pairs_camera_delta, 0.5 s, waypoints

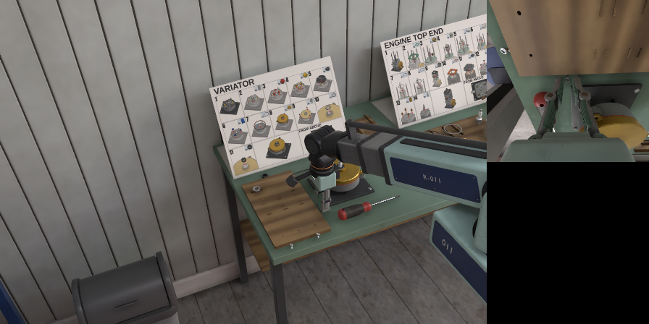R 233 123 1597, 10 78 61, -33 -56 76, 17. Base. Camera 1120, -11 -78 -62

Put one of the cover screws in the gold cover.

position x=+0 y=+1 z=+1 grip=-17 | base forward=+0 left=+0 turn_left=+0.0
